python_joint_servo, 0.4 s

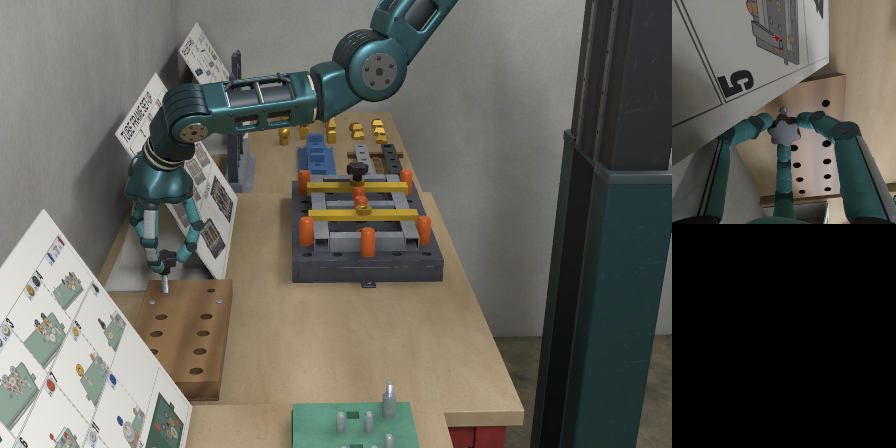R joints -15 31 55 -35 -64 -116, 584 72 52, 0 0 -100, -77 64 0, 36, tips 0 -25 154, 23 13 154, -24 14 154. Torso joints 837. Base. Camera 377 1305 599, -4 -93 -37, -100 4 1
arm.servo_j([-0.255, 0.538, 0.962, -0.616, -1.125, -2.025])
arm.gripper.move(0.036)
arm.move_thumb(0.000, -0.025, 0.154)
arm.move_index(0.023, 0.013, 0.154)
arm.move_middle(-0.024, 0.014, 0.154)
torso.move(0.837)
base.move(0.000, 0.000, 0.000)

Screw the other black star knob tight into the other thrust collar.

arm.servo_j([-0.275, 0.516, 1.139, -0.589, -1.265, -2.102])
arm.gripper.move(0.019)
arm.move_thumb(0.000, -0.005, 0.143)
arm.move_index(-0.002, -0.002, 0.138)
arm.move_middle(0.002, -0.001, 0.138)
